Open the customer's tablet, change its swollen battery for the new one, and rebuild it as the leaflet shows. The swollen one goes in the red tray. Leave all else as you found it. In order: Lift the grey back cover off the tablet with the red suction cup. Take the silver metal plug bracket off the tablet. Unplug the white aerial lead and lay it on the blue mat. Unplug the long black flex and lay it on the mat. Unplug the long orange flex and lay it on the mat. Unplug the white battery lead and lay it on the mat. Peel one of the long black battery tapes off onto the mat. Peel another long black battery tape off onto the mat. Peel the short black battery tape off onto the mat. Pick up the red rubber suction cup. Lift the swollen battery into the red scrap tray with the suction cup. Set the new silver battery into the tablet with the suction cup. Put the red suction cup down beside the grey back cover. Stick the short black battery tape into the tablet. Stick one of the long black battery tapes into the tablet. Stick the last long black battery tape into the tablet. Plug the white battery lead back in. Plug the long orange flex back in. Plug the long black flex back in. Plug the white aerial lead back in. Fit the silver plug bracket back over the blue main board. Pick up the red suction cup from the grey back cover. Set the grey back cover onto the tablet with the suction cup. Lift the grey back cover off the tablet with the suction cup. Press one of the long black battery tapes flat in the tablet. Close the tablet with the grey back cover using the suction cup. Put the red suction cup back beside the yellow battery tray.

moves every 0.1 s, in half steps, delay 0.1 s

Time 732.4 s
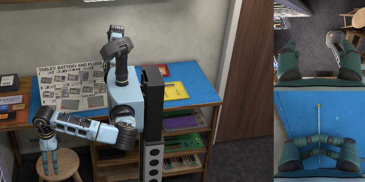C536 R459843780499600502523502403000t519496608i519504608m481504608r481496609e472734724 L421758488499600502484498599112t519566631i519434631m481434631r481566631e492724487

R501504498i500482480m500481480r500519479
R501504498t500513488i500481480
R501504498t500513487i500481479m500480479r500520478
R503504500t500514486m500480478r500520477
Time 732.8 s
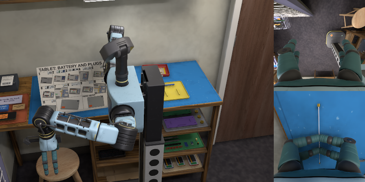C536 R459843780499600502523502403000t519496608i519503608m481504608r481496608e472734724 L421758488499600502484498599112t519566631i519434631m481434631r481566631e492724487

R501498498i500480478
Rr500520478
hold
R502498501
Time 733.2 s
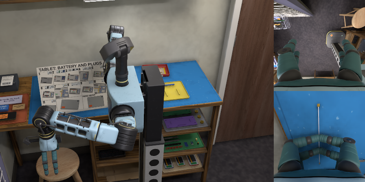C536 R459843780499600502523502403000t519496608i519503608m481504607r481497608e472734724 L421758488499600502484498599112t519566631i519434631m481434631r481566631e492724487

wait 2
Rm500480479
Rt500510491i500486485m500485486r500515485
Rt500502497i500497495m500496496r500504495
Rt500495501i500506501m500505501r500495501
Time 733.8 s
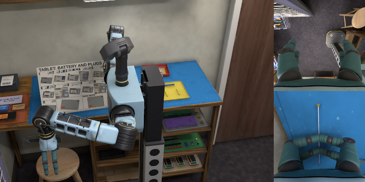C536 R459843780499600502523502403000t519496608i519503608m481504607r481497608e472734724 L421758488499600502484498599112t519566631i519434631m481434631r481566631e492724487

Rt500494501i500506501m500506501r500494501
hold
Ri500503501m500503501
Rr500498501
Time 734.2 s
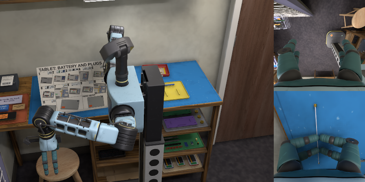C536 R459843780499600502523502403002t519490609i519509609m481509609r481491609e472734724 L421758488499600502484498599112t519566631i519434631m481434631r481566631e492724487

Rr500499500
R501500498
R501502498
hold
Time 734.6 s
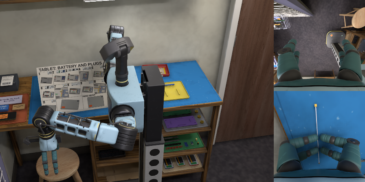C536 R459843780499600502523502403003t519490609i519509609m481510609r481490609e472734724 L421758488499600502484498599112t519566631i519434631m481434631r481566631e492724487

R501504498
hold
R501504498
hold
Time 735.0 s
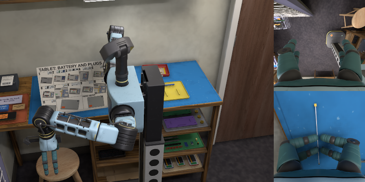C536 R459844780499600502523502403003t519490609i519509609m481510609r481490609e472735725 L421758488499600502484498599112t519566631i519434631m481434631r481566631e492724487

hold
R502498501t500501501
hold
R502498501500498500500
R502498501
R502498501500498500500
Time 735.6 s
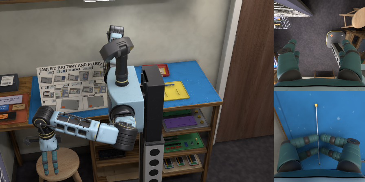C536 R459844780499600502524502403002t519491609i519509609m481510609r481490609e472735725 L421758488499600502484498599112t519566631i519434631m481434631r481566631e492724487

R500498503500498500500t500499500
R500498503500498500500
R500498503500498500500
R502498501500498500500
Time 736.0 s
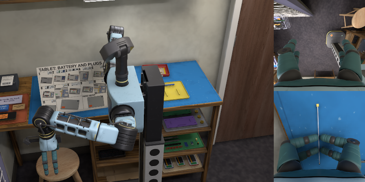C536 R459843781499600502525502403003t519490609i519509609m481510609r481490609e472735725 L421758488499600502484498599112t519566631i519434631m481434631r481566631e492724487

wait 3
R501500498
hold
R501502498
hold
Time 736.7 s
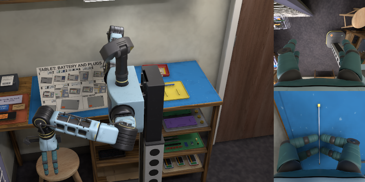C536 R459844781499600502526502403003t519490609i519509609m481510609r481490609e472735725 L421758488499600502484498599112t519566631i519434631m481434631r481566631e492724487

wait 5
R501502498
hold
hold
hold
hold
Rt500505500i500495500m500495500r500505500
hold
Rt500505500r500505500
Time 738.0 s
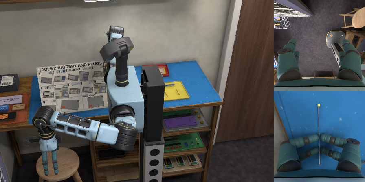C536 R459844781499600502526502403000t519493609i519508609m481508609r481492609e472735725 L421758488499600502484498599112t519566631i519434631m481434631r481566631e492724487

Rt500502498i500496497m500496497r500504497
R502502501
Rr500502498
Rt500501500i500498499r500502499
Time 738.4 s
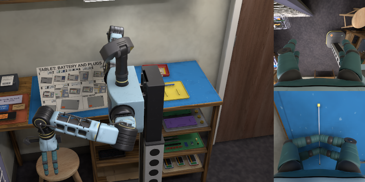C536 R459844781500600502526502403000t519495608i519504607m481505607r481495607e472736725 L421758487499600502484498599112t519566631i519434631m481434631r481566631e492724487

Rm500498499
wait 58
R501500498
R501498498
hold
R501496498
R501494498i500497499m500497499
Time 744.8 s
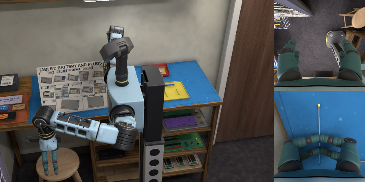C536 R459844781499600502526502403000t519495608i519505608m481505608r481495608e472735725 L421758488499600502484498599112t519566631i519434631m481434631r481566631e492724487

Rt500502499
R502494501
R502494501i500497498
R502494501m500497498r500504498
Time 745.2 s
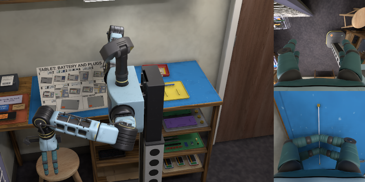C536 R459843781499600502526502403000t519495608i519504608m481504608r481495608e472735725 L421758488499600502484498599112t519566631i519434631m481434631r481566631e492724487

R501494498i500496498m500496498
hold
Rm500497498r500503498
Ri500497498
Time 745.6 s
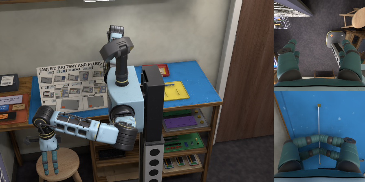C536 R459842781499600502526502403000t519495608i519504608m481504608r481496608e472734724 L421758488499600502484498599112t519566631i519434631m481434631r481566631e492724487

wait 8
R500502500
hold
R501504498
hold
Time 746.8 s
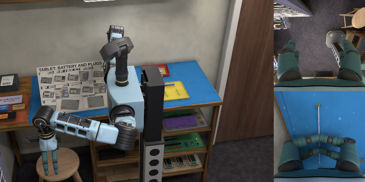C536 R459843781499600502526502403000t519495608i519504608m481504608r481496608e472735725 L421758488499600502484498599112t519566631i519434631m481434631r481566631e492724487

R501504498
hold
hold
hold
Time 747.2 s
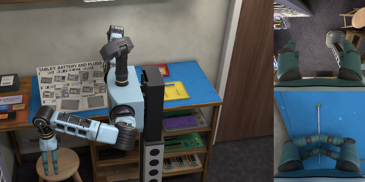C536 R459843781499600502526502403000t519495608i519504608m481504608r481496608e472735725 L421758488499600502484498599112t519566631i519434631m481434631r481566631e492724487

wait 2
R503500500
hold
R501502498
R501502498
hold
R501498498
hold
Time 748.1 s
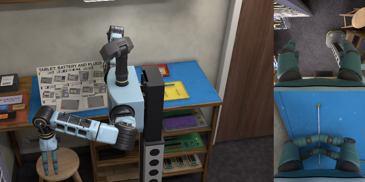C536 R459843781499600502526502403000t519495608i519504608m481504608r481496608e472735725 L421758488499600502484498599112t519566631i519434631m481434631r481566631e492724487

hold
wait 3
R501500498
hold
hold
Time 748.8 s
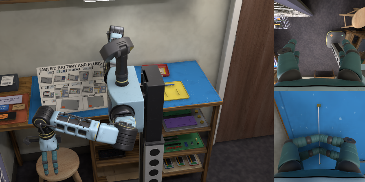C536 R459843781499600502526502403000t519495608i519504608m481504608r481496608e472735725 L421758488499600502484498599112t519566631i519434631m481434631r481566631e492724487

R502500497
R502502497
hold
R502502497
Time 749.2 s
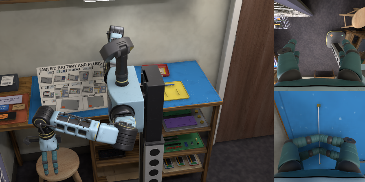C536 R459843781499600502526502403000t519495608i519504608m481504608r481496608e472735725 L421758488499600502484498599112t519566631i519434631m481434631r481566631e492724487

R502500497
R502500497
hold
R502500497
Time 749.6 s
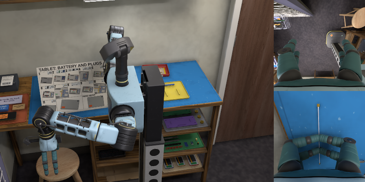C536 R459843781499600502526502403000t519495608i519504608m481504608r481495608e472735725 L421758488499600502484498599112t519566631i519434631m481434631r481566631e492724487

hold
hold
hold
hold
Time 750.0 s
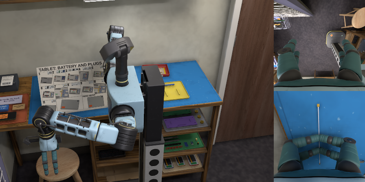C536 R459843780499600502526502403000t519495608i519504608m481504608r481495608e472735725 L421758488499600502484498599112t519566631i519434631m481434631r481566631e492724487

hold
R501502498
hold
R501500498
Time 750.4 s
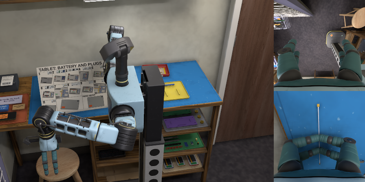C536 R459843780499600502526502403000t519495608i519504608m481504608r481495608e472735725 L421758488499600502484498599112t519566631i519434631m481434631r481566631e492724487

hold
hold
R501498498
R501496498
hold
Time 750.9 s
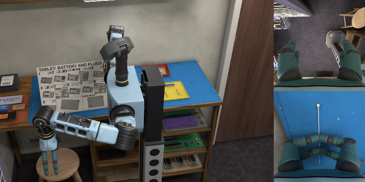C536 R459843780499600502526502403000t519495608i519504608m481504608r481495608e472734724 L421758488499600502484498599112t519566631i519434631m481434631r481566631e492724487

R503494500
R503494500
R503492500
hold
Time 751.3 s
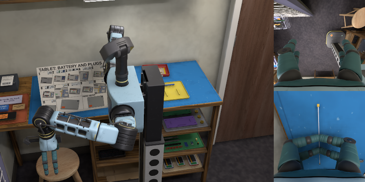C536 R459843780499600502526502403000t519495608i519504608m481504608r481495608e472734724 L421758488499600502484498599112t519566631i519434631m481434631r481566631e492724487

R501494498
R501494498
R501494498
hold
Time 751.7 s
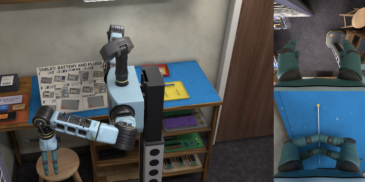C536 R459842780499600502526502403000t519495608i519504608m481504608r481495608e472733724 L421758488499600502484498599112t519566631i519434631m481434631r481566631e492724487

hold
hold
R491486495
R479476494
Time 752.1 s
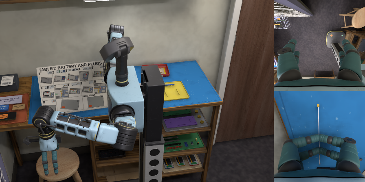C536 R459841780499600502526502403000t519495608i519504608m481504608r481495608e472733724 L421758488499600502484498599112t519566631i519434631m481434631r481566631e492724487

R464472488
R451476485
R440484479499502502500
R431490478
